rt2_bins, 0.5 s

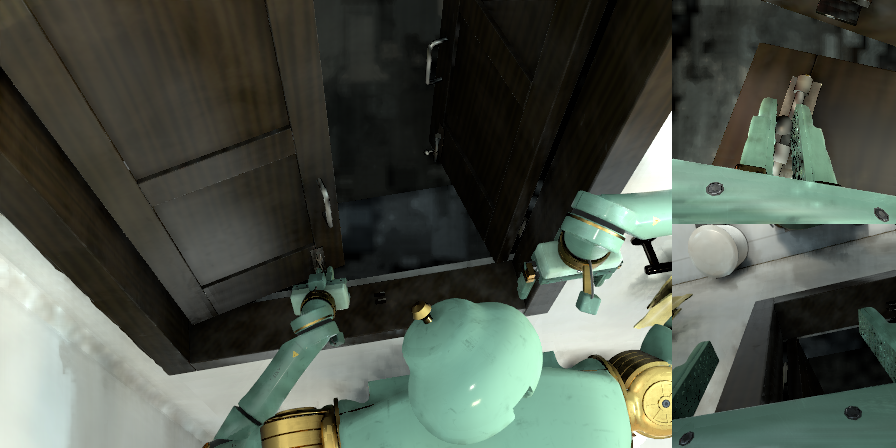R 225 -192 1328, 0 0 -100, 0 100 0, 110. L 453 176 1007, 78 -15 -61, 8 99 -14, 13. Camera -138 159 2324, 47 -2 -88, -15 -99 -6

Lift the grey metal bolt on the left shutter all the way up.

0 128 128 128 128 128 128 0 82 133 127 128 129 90 255
